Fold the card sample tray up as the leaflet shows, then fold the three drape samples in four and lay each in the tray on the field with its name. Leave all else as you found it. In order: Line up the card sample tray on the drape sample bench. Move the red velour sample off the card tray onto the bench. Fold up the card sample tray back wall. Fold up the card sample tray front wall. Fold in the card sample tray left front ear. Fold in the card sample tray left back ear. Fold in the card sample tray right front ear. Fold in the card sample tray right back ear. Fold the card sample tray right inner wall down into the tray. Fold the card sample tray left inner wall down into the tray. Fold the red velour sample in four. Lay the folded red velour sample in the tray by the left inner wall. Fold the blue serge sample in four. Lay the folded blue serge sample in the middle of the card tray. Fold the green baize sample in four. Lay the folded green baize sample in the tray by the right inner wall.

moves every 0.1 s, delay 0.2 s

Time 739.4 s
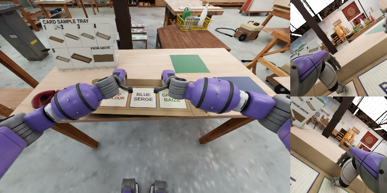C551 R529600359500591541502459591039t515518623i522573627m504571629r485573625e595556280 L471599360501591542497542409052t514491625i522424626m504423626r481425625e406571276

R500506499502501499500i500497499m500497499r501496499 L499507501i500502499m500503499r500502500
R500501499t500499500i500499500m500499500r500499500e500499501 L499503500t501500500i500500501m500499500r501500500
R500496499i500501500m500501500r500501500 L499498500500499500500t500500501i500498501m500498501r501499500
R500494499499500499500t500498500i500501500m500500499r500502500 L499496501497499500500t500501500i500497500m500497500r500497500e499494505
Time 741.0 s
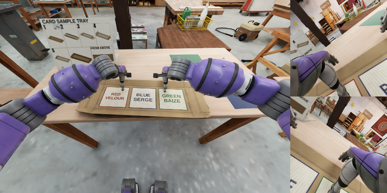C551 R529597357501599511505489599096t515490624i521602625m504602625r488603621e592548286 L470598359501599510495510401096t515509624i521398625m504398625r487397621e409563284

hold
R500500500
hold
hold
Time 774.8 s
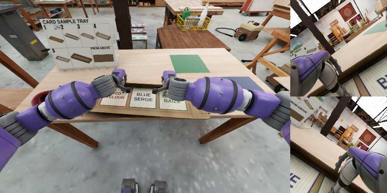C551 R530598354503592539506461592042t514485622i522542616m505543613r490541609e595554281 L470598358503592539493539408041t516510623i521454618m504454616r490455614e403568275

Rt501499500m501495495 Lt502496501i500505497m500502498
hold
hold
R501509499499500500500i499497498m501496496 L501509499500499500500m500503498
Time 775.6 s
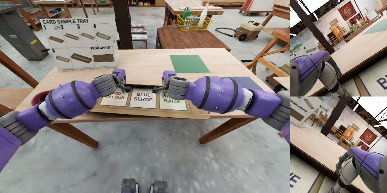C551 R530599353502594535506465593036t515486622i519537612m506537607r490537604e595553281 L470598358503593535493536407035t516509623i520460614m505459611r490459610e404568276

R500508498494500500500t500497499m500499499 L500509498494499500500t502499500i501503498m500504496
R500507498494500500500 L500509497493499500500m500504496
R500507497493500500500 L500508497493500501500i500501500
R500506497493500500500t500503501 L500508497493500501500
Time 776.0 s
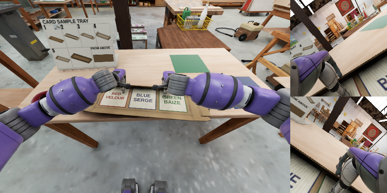C551 R530600353502596526507474596036t514482621i518534609m506533603r490537604e595552282 L470600357502596526493527404032t517509623i520463612m505462607r489462608e405566278

R500506497493499500500 L500507497494500500500t500498500m500502498
L500506497496500500500i500502499
Ri499497498 Lt499498500i501503497m500502499
hold
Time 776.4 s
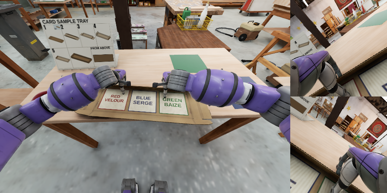C551 R530602351501599517507483598036t514483621i518533609m506534603r490537604e594551283 L470601356502598517493517402031t518510623i520464612m505463604r489462608e406566280

L500503499500500500500i501503497
Ri499497497 Li501504497
Ri499496496 Li501505496
Rt500502501i499497497
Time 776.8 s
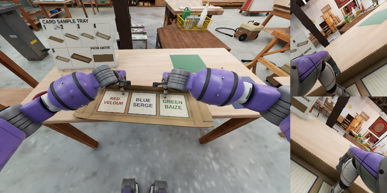C551 R530602351501599516507484598035t514482621i518532609m506534604r490537604e594551283 L470602356501599516493516402031t517510622i521465610m505464604r489462608e406566280

R500502500t500501500i500499499 Lt500499500i500501499m500500499
Rt500499500i500501501 Lt500501500i500498501m500499500
Ri501502501m500502500r500501500 Li500497501m500498501r500499500
Rt500499500i501502501m500502501r500502501 Lt500502500i500497501m500498501r500498501
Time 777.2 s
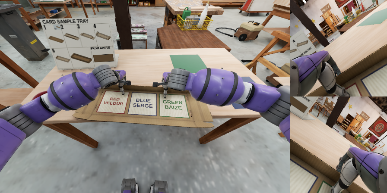C551 R530602351501599516507484598036t514481620i518532608m506533603r490537604e594551283 L470602356501599516493516402030t517511622i521467609m505464604r489462608e406566280

Rt500498500i501503501m500503501r500503501 Lt500502499i500497501m500498501r500497501
Rt500501501i503513507m498513509r500511506 Lt501503499i498485507m500492506r501489505
Rt501505502i505537514m497529515r499528511 Lt498501501i495467513m500470515r500474510
Rt501506502i505544514m496544516r499545515 Li496458514m500451517r500463511
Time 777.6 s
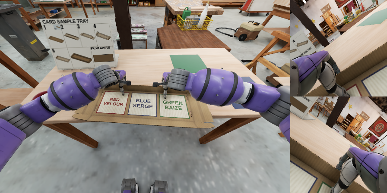C551 R530602351501599516507484598040t514481620i519536610m506537605r490539606e594551283 L470602355501599516493516402036t517513622i521463611m505461606r489459609e406566280

Rt502508503i501547509m499548512r499543512 Lt498500501i500455509m499452512r500458509
Rt502509504i498534502m499537506r500529505 Lt499499500i501466502m500472505r499468505
Rt502510504m501521502r500519500 Lt499499500i502480499m500485500r499479500
Rt502511504i498508498m501510500r499513498 Lt498499500i503491498m500490500r498486498
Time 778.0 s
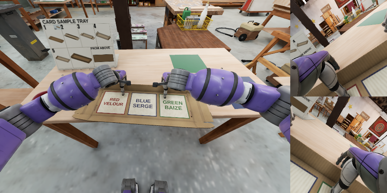C551 R529602351501599516506484599092t514482621i524590628m503589625r488588623e594551283 L470602356502599516493516402089t516513623i517411627m504409625r490414623e406566280

Rt502511504i499504499 Lt500499500
Rt502510503m501502499 Lt498499500i502497499m500496500
Rt502510503 L499503501
Lt498498500
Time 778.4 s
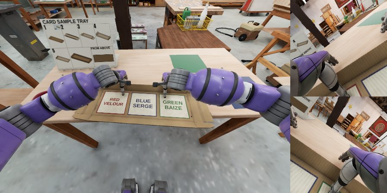C551 R529602351501599516506484599096t515486622i521603625m503604626r487604622e594551283 L470602355502599516493516402096t516513622i520398625m504396626r488396622e406566280

R500503502501501500500 Lt497498500
hold
Lt497497500
Rt502509503
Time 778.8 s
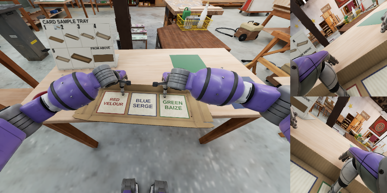C551 R529602351501599515507485599096t515487623i521603625m504604625r487604621e594551283 L470602355502599516493516401096t516513622i520399626m504396625r488396622e406566280

Lt497495501
Lt498494501
hold
Rt502507502 Lt498494501
hold
Lt498496501
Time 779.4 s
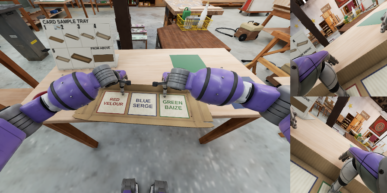C551 R529602351501599515507485599096t515489623i521603625m504604625r487604621e594551283 L470602355502599515493515401096t515511622i520399626m504396625r488396622e406566280

Rt502506502
hold
hold
Rt502506502
hold
hold
Rt502505501
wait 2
Rt502505502
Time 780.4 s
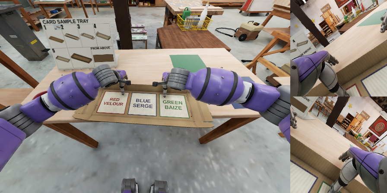C551 R529602351501599515507485599096t515488623i521603625m504604625r487604621e594551283 L470602355502599515493516401096t515511623i520399626m504396625r488396622e406566280

hold
Lt499497500
hold
Rt502504501
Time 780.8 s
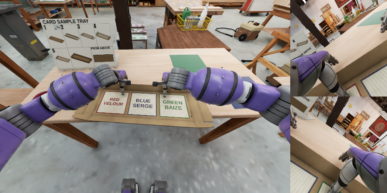C551 R529602351501599515507485599096t515488623i521603625m504604625r487604621e594551283 L470602355502599515493515401096t515511623i520398626m504396625r488396622e406566280

hold
hold
hold
hold
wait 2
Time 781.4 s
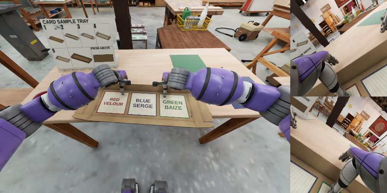C551 R529602351501599515507485599096t515488623i521603625m504604625r487604621e594551283 L470602355502599515493515401096t515510622i520398625m504396625r488396622e406566280

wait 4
R501503501 Lt500498501
R501502501t503504500
R501499501502501500500 L500500502502501500500
R502495502504502500500t502504500 L502497504503502500500
R503495509t502502500 L502495509
R503497517t498498500e496495505 L503495514502501500500t500501500
R502498521t497496500 L502497518t500503500e507496509
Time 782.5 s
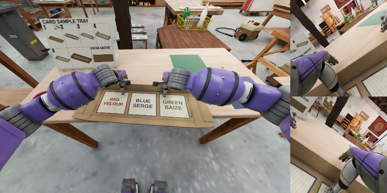C551 R530600351501598518509482598096t518492623i521603625m504604625r487604621e594551283 L471601356502598517491517402096t515509623i520398625m504396625r488396622e406565280

R501499520 L502500520501500500500t500504500e508496510
R500500518 L501500519
R500500518501499499500 L500500518501499500500
R499500518 L500500518
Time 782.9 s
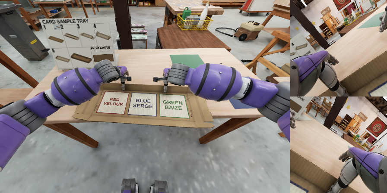C551 R531600358502598518509482598096t515488623i521603625m504604625r487604621e592549285 L472600363502598518491518402096t515512623i521398625m504396625r488396622e409564283

R499500517500499500500 L499500517500499500500
R499501517 L499500517500499500500
R499501517 L500501516
R499500517500499500500 L500500516500499500500
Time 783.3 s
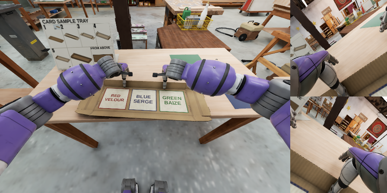C551 R531600367502598518507482598096t515488623i521603625m504604625r487604621e588549288 L472600371502598519492519402096t515513623i521398625m504396625r488396622e413563287

R500500517 L500500515
R500500512 L500500511
R500500504 L500500503
R500499490501500500500e507497497 L499500489
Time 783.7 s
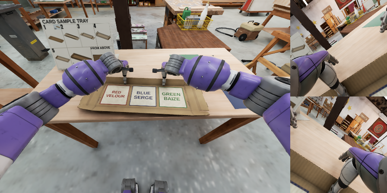C551 R531600373502598518506482598096t515488623i521603625m504604625r487604621e585549290 L472600377501598518493518402096t515513623i521398625m504396625r488396622e416563290

R500499478 L498500477
R499499470 L498500470
R499500466 L498500468e482502486
R499499467 L498500469e483500487
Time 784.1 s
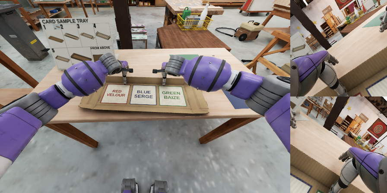C551 R530600369502598519506481598096t515488623i521603625m504604625r487604621e588549288 L471600372501598519493519402096t515513623i521398625m504396625r488396622e413564286

R498499468 L498499470
R499499480 L499499480
R500500492
hold
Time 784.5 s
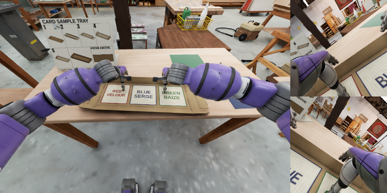C551 R530599355502598519506481598096t515488623i521603625m504604625r487604621e593550284 L470599359501598519493519402096t515513623i521398625m504396625r488396622e406564281

L500501500t500499500
Lt500498501
R500503500502500500500t500501500 L500503499503500500500
R501505499505500500500t500502501 L500505499505500500500
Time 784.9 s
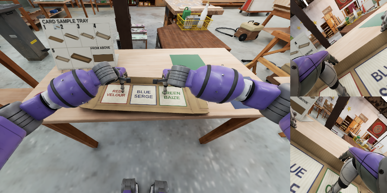C551 R530599355502598519506481598096t515488623i521603625m504604625r487604621e593550284 L470599359501598519493519402096t515512623i521398625m504396625r488396622e406564281

R501508498506500500500 L500507498506500500500
R501506498507500500500 L501506499507500499500
R500507498 L500507499
hold
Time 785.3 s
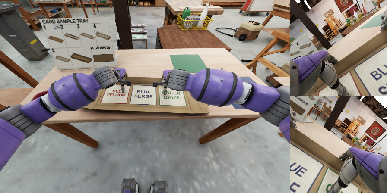C551 R530600355502597525506475596096t515488623i521603625m504604625r487604621e594552282 L470600359502597526493526404096t515511623i521398625m504396625r488396622e405566279

R500509501501500499500t500501500 L500509500
hold
Lt501499501
Ri500504498m500494500r500495500
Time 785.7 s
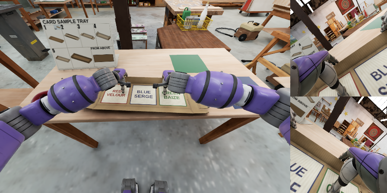C551 R530600355501596527506473596096t514489623i521603625m504604625r487604621e594552282 L470600359503596527494527404096t514511623i521398625m504396625r488396622e405567279

Ri501500500m500486501r500486502
Ri501492503m500486501r499486502
R501509500t501502501m499486500r499486501 Lt502498501
Ri500493502m499486499r498486501
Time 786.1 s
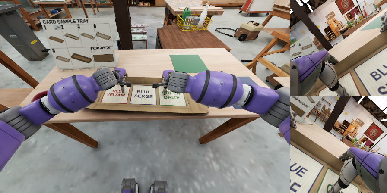C551 R530600355502596527506473596096t514488623i522602626m504596626r487598622e594552283 L470600359503596527494527404096t514511623i521398625m504396625r488396622e405566279

Ri499489501m499486498r499486500
Ri499492501m500487498r500486499
Ri500496500m501487498r502487499 Lt502498501
Ri500496500r503487498
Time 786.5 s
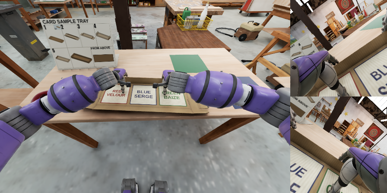C551 R530600355502596527506473596086t514488623i522592628m503585625r485586623e594552282 L470600359502596526494527404096t515511623i521398625m504396625r488396622e405566279

hold
hold
Lt503497501
hold
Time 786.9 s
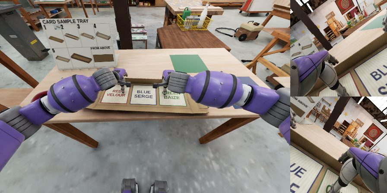C551 R530600355502596528506472596079t515487623i521584628m504577624r487577622e594552282 L470600359502596526494527404096t514511623i521398625m504396625r488396622e405566279

Li501495498m500506500r500505500
Li501501500m500514501r499513502
Li501508502m500514500r499514502
Li501506502m500514500r499514501
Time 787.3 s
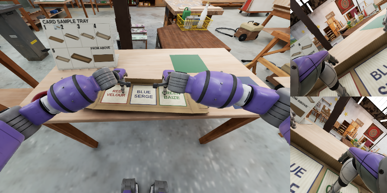C551 R530600355502596528506472596078t515487623i521584628m504577624r488577622e594552282 L470600359502596526493526404096t515511623i521397625m504400625r488399622e405566279

Lm500512500r500514500
Li500499500m500511500r501512499
Lm500510500r501509499
Li500501500r501506498
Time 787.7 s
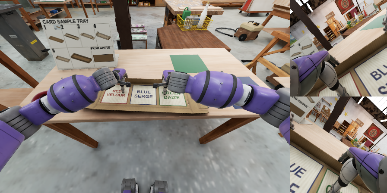C551 R530600355502596528506472596078t515487623i521584628m504577624r488577622e594552282 L470600359502596526493526404084t515511623i522405627m504419626r487420623e405566279

Lm500505499r500505498
Li500502500m500506498r500506498
Li500504500m500507498r500507498
Li500505500m500507498r500507498
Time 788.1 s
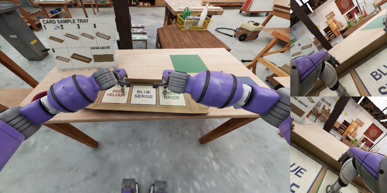C551 R530600355502596527506473596077t515487623i521584628m504576624r488575622e594552282 L470600359502596526493526404081t515511623i522407628m504425626r487425621e405566279

Ri500497499m500496499r499499500 Li500506500r500506499
Ri500504499m500497502r499497500 Li500506500m500505499r500504500
Ri500491499m500494502r498494502
Ri501490500r499487497
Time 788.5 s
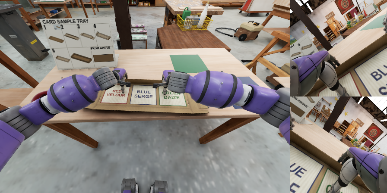C551 R530600355502596527506473596076t515488623i521583627m504574624r487574622e594552282 L470600359503596526493526404076t515512623i522415628m504428625r487428621e405566279

Ri501486499
Ri501486498r501490496 Li500505499m500497500r500496500
Ri500487497r501493497 Lm500494501r501493501
Ri499487497 Li500505499m500491501r501493501
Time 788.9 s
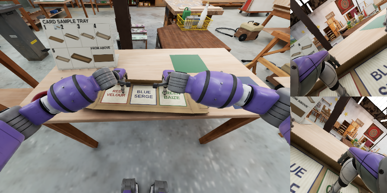C551 R530600355502596527506473596069t515487623i523570627m504571626r485570622e594552282 L470600359502596526493527404074t515512623i522418627m504429625r487429621e405566279

Ri499487497 Li499505499m500498501r500499500
Ri499487496m500497500 Lm500502500r500502500
Li500503499
Lm500502499r500502500
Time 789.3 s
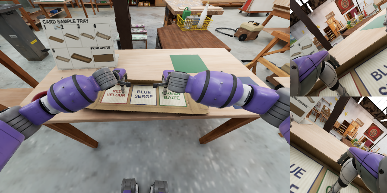C551 R530600355501596527506473596068t515485622i523567626m504569626r486568621e594552282 L470600359502596526493526404073t515512623i521424626m504423626r488423622e405566279

hold
Lm500501500
Li500502500m500503500r500503500
Li501506501m499506502r498506502
Li501513497m500513495r499513497
Li500513497m500513495r500513496
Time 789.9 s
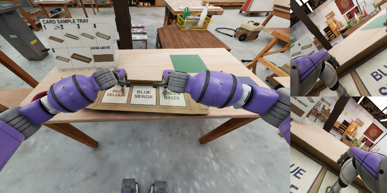C551 R530600355502596527507473596068t515484622i523566626m504568626r486567620e594552282 L470600358502596526493526404068t515512623i522429626m504428626r487428622e405566279

Rm500498500 Li500513496m501512495r501513496
Rt501505502r500497499 Li499513496m501512495r501512495
Ri499491497r500494498 Li499512495m501512494r501512495
Li498512495m501511494r501512494
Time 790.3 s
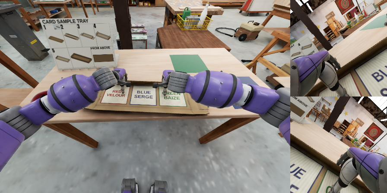C551 R530600355502596527506473596065t514484622i523563625m504566626r486564619e594552282 L470600359502596526493526404062t516516622i522439623m504439622r487440619e405566279

Rr500495498 Li498512494m500511493r502511494
Rt502505502r500495498 Li499512494m500511493r502511494
hold
hold
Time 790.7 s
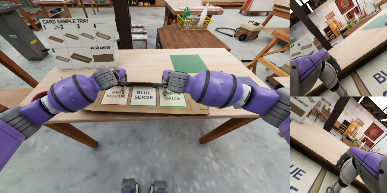C551 R530600355502596527506473596064t514483621i522559623m504566626r486559617e594552282 L470600359502596526493527404057t516519621i521447620m504447618r488448615e405566279

R501507499504500499500 L501507498504499500500
R501506498506500499500e502504497 L501506497506499500500
L501506497506500500500
hold
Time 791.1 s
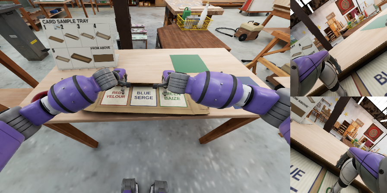C551 R530600355502596528506471596064t514482621i522558623m504566626r485557617e594552282 L470600359502596529494529404055t516520620i521450618m504450616r488451614e405567279

R500508499503500500500i499495498r500497499
Ri499493497r501495497
Ri499492497r501494497
R501509500i499492498m500497499r502494499
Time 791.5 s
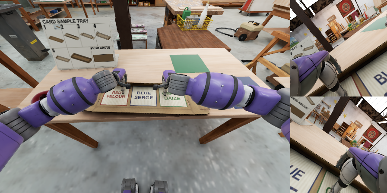C551 R530599354502595531506469595063t514483621i522557623m504566626r485556617e595552282 L470599359503595531493531405054t516519620i521451618m504450616r488452614e405567278

Ri499488494m500487494r504490494 Li499509496
Lm501505497r501505497
Ri499491495m501488494 Li499508496r501505496
Ri499494497m501489493r500496497 Lt502490504i498509495r501505496
